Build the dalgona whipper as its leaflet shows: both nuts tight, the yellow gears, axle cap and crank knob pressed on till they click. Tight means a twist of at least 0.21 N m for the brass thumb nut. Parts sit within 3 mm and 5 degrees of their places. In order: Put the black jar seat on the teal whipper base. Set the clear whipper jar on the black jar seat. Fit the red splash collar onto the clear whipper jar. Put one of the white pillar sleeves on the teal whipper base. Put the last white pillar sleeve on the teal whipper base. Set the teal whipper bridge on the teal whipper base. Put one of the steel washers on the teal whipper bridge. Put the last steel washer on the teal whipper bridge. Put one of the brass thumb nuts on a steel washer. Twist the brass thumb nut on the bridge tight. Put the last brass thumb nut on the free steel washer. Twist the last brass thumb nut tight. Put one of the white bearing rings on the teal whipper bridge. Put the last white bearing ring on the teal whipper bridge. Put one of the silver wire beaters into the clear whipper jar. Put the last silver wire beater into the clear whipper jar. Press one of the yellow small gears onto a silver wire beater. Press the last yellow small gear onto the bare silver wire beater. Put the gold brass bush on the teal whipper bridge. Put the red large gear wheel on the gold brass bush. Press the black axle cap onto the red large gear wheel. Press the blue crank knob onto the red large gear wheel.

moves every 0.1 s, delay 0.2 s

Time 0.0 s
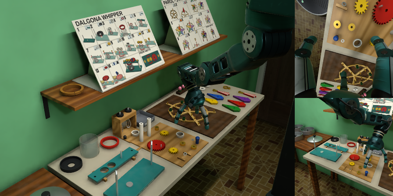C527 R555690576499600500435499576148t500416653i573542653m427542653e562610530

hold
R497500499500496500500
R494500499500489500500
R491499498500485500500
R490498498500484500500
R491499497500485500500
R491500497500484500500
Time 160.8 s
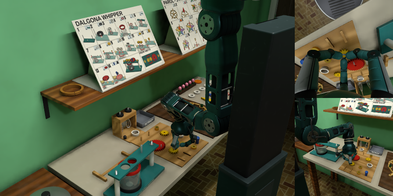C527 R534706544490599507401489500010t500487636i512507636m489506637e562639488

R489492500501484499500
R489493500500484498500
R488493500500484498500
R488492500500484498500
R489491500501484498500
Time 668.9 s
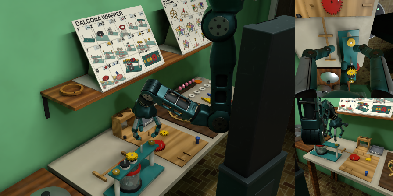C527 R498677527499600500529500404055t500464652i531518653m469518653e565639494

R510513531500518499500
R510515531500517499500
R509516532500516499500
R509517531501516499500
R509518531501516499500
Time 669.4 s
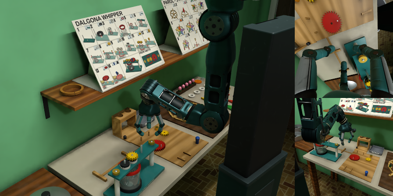C527 R503685544500600498498498400055t500464652i531518653m469518653e558640495

R510518530500515499500
R511517531500514499500
R511518531500513499500
R511519531501512500500
R513520530501511500500
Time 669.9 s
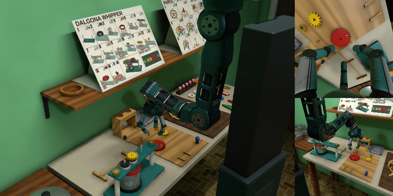C527 R508695561501600497470498405055t500464652i531518653m469518653e551639501

R514519528501510499500
R513517527501509499500
R512516527501507500500
R512515525501506500500
R513513524501506500500
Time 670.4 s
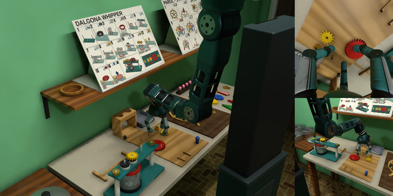C527 R515705577501600497454498411055t500464652i531518653m469518653e545638510

R513510523501504500500
R512506521501503500500
R507503513
R502501504501500500500
hold
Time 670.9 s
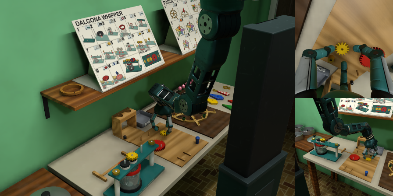C527 R521710588501600498447499415055t500464652i531518653m469518653e543636518

hold
hold
R500503500
R500506500501500501500
R501506500
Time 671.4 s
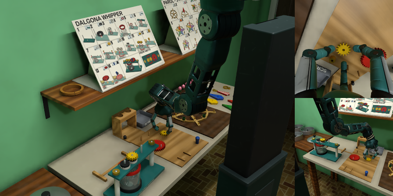C527 R521710588501600498448499415055t500464652i531518653m469518653e543636518

R502506500
R501506500500501500500
R500506501
R500506501
R501505500
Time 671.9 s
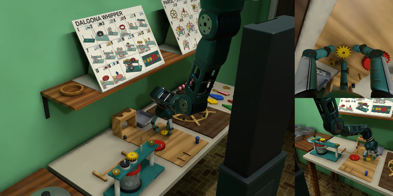C527 R521714588500600499447499415055t500464652i531518653m469518653e543636518

R501503500
R500502500
hold
R499502500i499499500
hold
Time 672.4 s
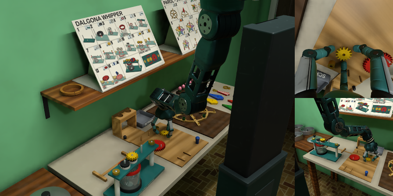C527 R522715588500600499447499415055t500464652i531518652m469518653e543636519

R500500500
hold
hold
hold
hold
hold
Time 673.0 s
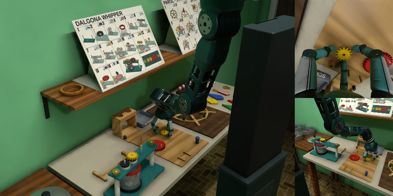C527 R522715588500600499447499415054t500464652i530518652m469518653e543636519

Rt500503500i497498500m503498500
Rt500504500i496498500m504497500
Rt500504500i496498500m505497500
Rt500504500i496498500m505497500
Rt500504500i496498500m505497500
Rt500504500i496498500m505497500
Rt500502499i496498498m504498498
Rt500507498i490494496m510494496
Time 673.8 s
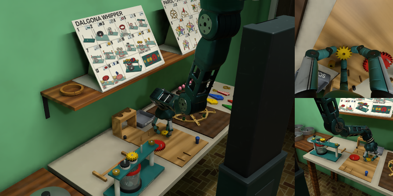C527 R522715588500600499447499415041t500470652i525515652m476514653e543636519

Rt500512496i484491493m516491493
Rt500513495i484491493m516491492
hold
Rm515491493
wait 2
R500499500
R500497500
R500496500
R500495499
R500494499
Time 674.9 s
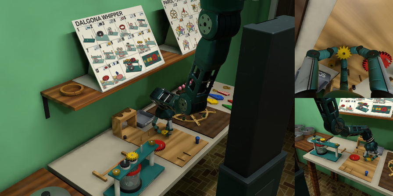C527 R522714588500600499447499415038t500473652i524514652m477513652e543636518

R500494499
R500496500
hold
hold
R499499499
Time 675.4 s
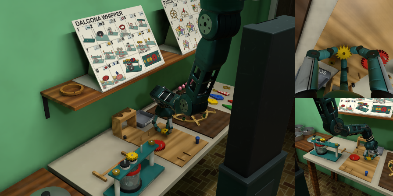C527 R522712588500600499447499415038t500473652i524514652m477513652e544636517

R496497494500503500500
R493494488500507500500
R491493485500507500500
R489493484500505500500
R486492482
R485491481
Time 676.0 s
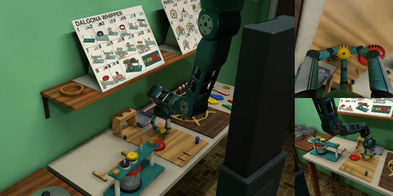C527 R518710582500600500440500420038t500473652i524514652m477513652e543637514

R484489480500498500500
R484487478499497500500
R483486476499495500500
R483486475499494501500
R484485474499493501500
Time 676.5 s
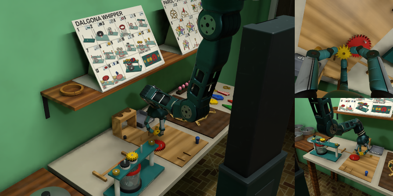C527 R510703571500600500442500419037t500473652i524514652m477513652e545638508

R484484474499491500500
R484485473499490500500
R484486473499490500500
R484486472499489500500
R484485472499488501500
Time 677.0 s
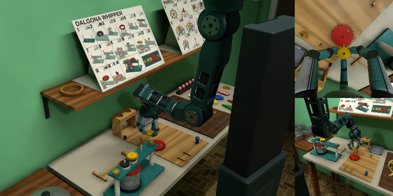C527 R501695557500600499455499411037t500473652i524514652m477513652e547639502

R485485471498488501500
R487485472498488500500
R489485473499487500500
R489485472499487501500
R488486472499487501500
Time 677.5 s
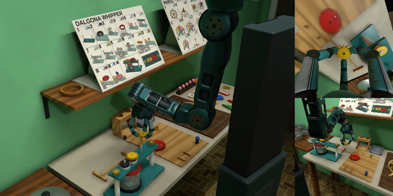C527 R494687541500600498476498403037t500473651i523514652m477513652e550639499

R489486472499487501500
R489487472499487501500
R489488473499487501500
R489489474499488501500
R490489475499488501500
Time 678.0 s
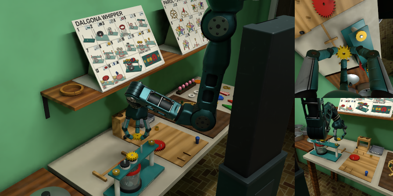C527 R488680526499600497501497400037t500473651i523514652m477513652e551640497

R491490476499489500500
R493492477500489500500
R494493477500490501500
R495494477500490501500
R495495477500491500500
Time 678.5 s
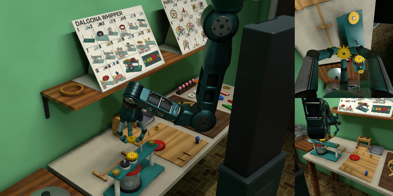C527 R483674512499600497523497403037t500473651i523513652m477513652e550640496

R496496478500492500500
R496498479500493500500
R496499480500494500500
R497501481500495500500
R497502481500496500500
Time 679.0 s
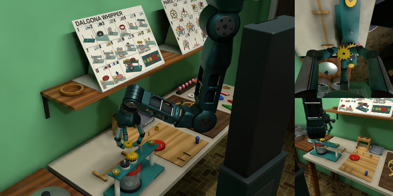C527 R481672500499600498537498407037t500473651i523513652m477513652e548639495

R498504482500497499500
R498506483501498499500
R497508485501499499500
R497508487501500498500
R498507492
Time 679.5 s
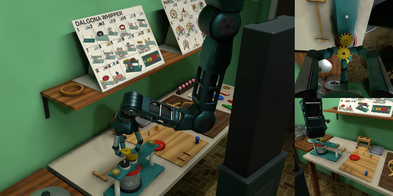C527 R479674491500600500543500410037t500473651i523513652m477513652e546639493

R500505497
R501503500
hold
hold
hold
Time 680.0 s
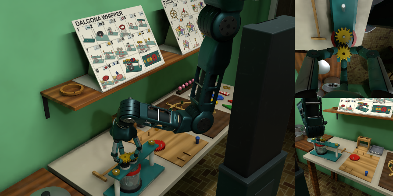C527 R479677488502600500543499410037t500473651i523513652m477513652e545639493

hold
R500501500
R500501500
R499501500500500501500
R499501499
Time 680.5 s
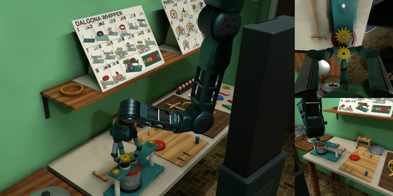C527 R479678488502600500543499410037t500473651i523513652m477513652e545639493

hold
R500501499
hold
R500501500
R500501500
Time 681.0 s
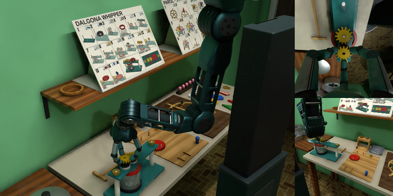C527 R479678487501600500543500410037t500473651i523513652m477513652e545639493

R500502500
hold
R500501500
R500501500
R500501500
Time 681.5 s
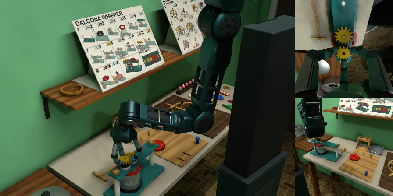C527 R479679487501600500543500410037t500473651i523513652m477513652e546639493

R500501500
R500501500
R500501500
R500501500
R499502500
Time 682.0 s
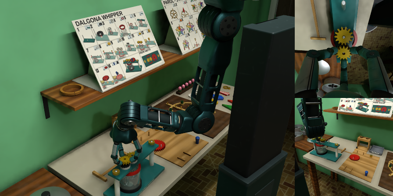C527 R479680487501600500543500410037t500473651i523513652m477513652e546639493

R499502500
R500502500
hold
R501501500
R500501500
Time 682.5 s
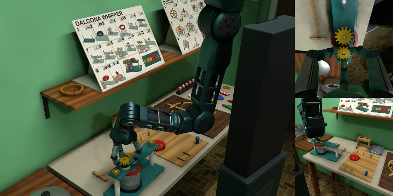C527 R478681487501600500543500410037t500473651i523513652m477513652e546639493

R500502500
hold
R499501501
R499501501
R499502500
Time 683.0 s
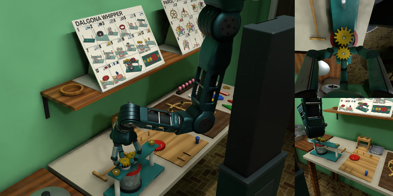C527 R478681487501600500543500410037t500473651i523513652m477513652e546639493

hold
R500500500
hold
hold
hold
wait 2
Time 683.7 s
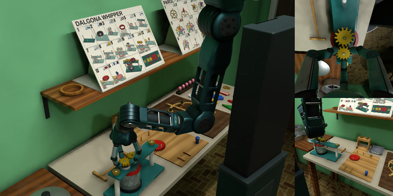C527 R478682488501600500543500410037t500473651i523513652m477513652e546639493

hold
hold
R500500500
hold
R500501500
hold
R500502499
hold
R500502499
R500503499
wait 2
R500502500
R499501500
R500500500
hold
R500500499
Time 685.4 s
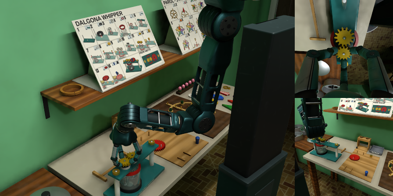C527 R478682487501600500543500410037t500473651i523513651m477513652e546639493

R500499499
hold
hold
R500500500
R500501501t500508497i489494496m511494496
Rt500503499i496498499m504498499
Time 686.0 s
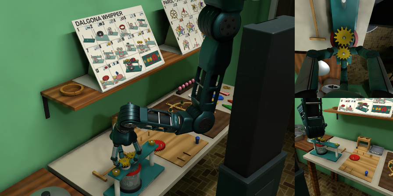C527 R478682487501600500543500410036t500473651i523513651m478513652e546639493

Rt500499500i501500500m499500500
Rt500499500
Rt500498500i501501500m499501500
Rt500498500i502501500m498501500
Rt500495500i505503500m495503500
Rt500494500i506503500m495503500
hold
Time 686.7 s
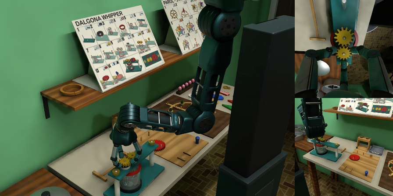C527 R478682487501600500543500410045t500469652i526515652m474515652e546639493

Rt500498501
Rt500500501i501500501
R500498500
R501496500
R500490500
R500486500
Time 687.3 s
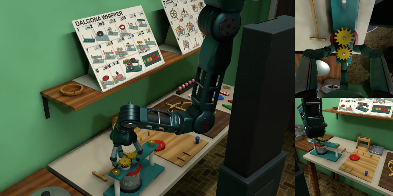C527 R478681488501600500543500410054t500465653i531518653m470517652e546639493

R500490500
hold
hold
R498497504499501500500t500501500i499499500
R496494508m501500500
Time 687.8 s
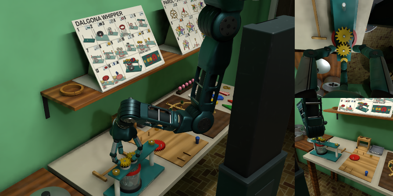C527 R478677487501600500543500410054t500465653i531518653m470517652e545639493

R498494513499502499500t500505499i494496498m505497499
R501495516500503499500t500502500i498499500m502499500
R503496520500503500500t500504499i495497499m504498499
R504498523500504500500t500500501i500500501m500500501
R506499525500505500500i501500500
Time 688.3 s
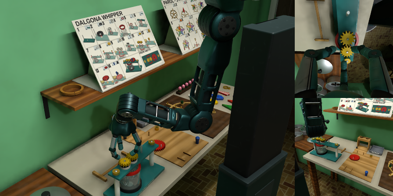C527 R478675494502600499539498408047t500468652i527516652m473516652e545639494

R507500527500505500500t500499500i501500500
R508500530500505500500
R510500532501505499500t500502499m502499499
R511502532501506499500t500501500m501499499
R511505532500507500500t500502501i499499501m502499500
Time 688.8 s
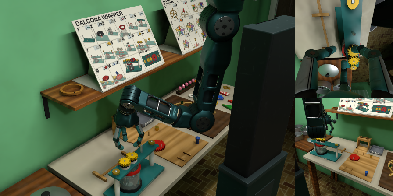C527 R481674508502600498531497405046t500468652i527515652m473516653e548639496

R512508533500507500500t500502500i496498499m504498499
R512510533501507500500i499499500m501499500
R512510533501507500500t500503499i497498499m503498499
R513510533501508499500t500499500i501500500m499500500
R514511534501508499500t500503499i496498499m504498499
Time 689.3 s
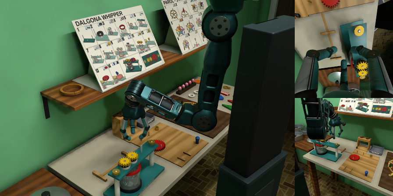C527 R488678526502600497519497402040t500471652i525514652m476514652e552640497

R513511535501508500500t500501501i499500501m500500501
R513513534501508500500t500503499i497498499m503498499
R512514534501509500500t500500501i500500501m500500501
R512514533501509499500t500502499i497498499m503498499
R512514531501508499500t500506498i493496497m507496497
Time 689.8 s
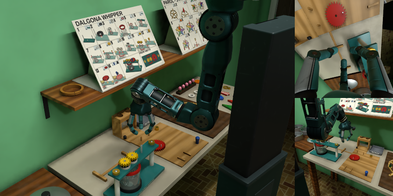C527 R495685545502600497503497400035t500474652i522513652m478513652e551640499

R511515531501508500500t500501500i499499500m501499500
R510516531501508500500t500503499i496498499m504498499
R510516530501508500500t500497501i503502502m497502502
R510515528501508500500t500503499i496498499m504498499
R510515528501507500500t500498502i503502502m497502502
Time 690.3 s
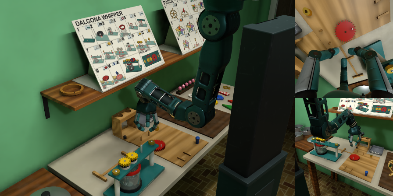C527 R501693562502600497488497401026t500477651i518510651m482510651e547639504

R510515529501507500500t500499501
R510515528501507500500
R509514527501506500500
R508514526501505500500
R507514526501505500500
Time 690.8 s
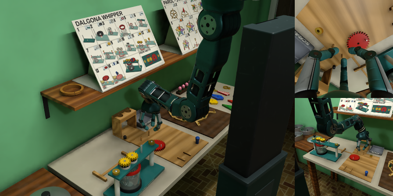C527 R506701578502600497474498403031t500476652i521512653m480512653e542637513

R508513527501504500500
R509511529501503500500
R509508529501502501500
R508506526502502501500
R505503516
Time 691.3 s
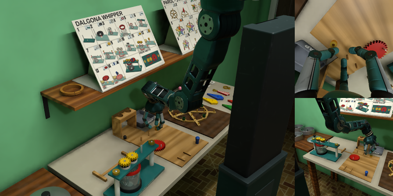C527 R510708593501600498467498406031t500476652i521512653m479512653e538633524

hold
hold
hold
R500501499
R500503500
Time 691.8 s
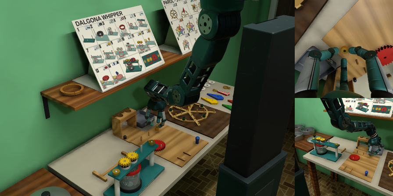C527 R512709598501600499466499406031t500476652i521512653m479512653e537632527

R500504499
R500504499
R500505498500499500500
R500505499
R500504499
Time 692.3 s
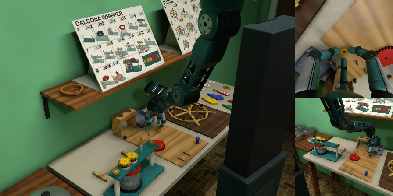C527 R512711598501600499466499406031t500476652i521512653m479512653e537632528

R500504500
R500504500
R500505500
R501505500
R501503500
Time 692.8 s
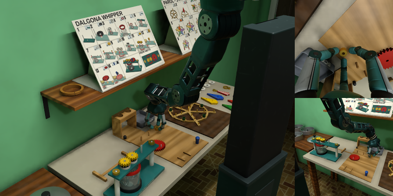C527 R512714598501600499467499406031t500476652i521512653m479512653e537631528

hold
R500501500
R500502500
hold
hold
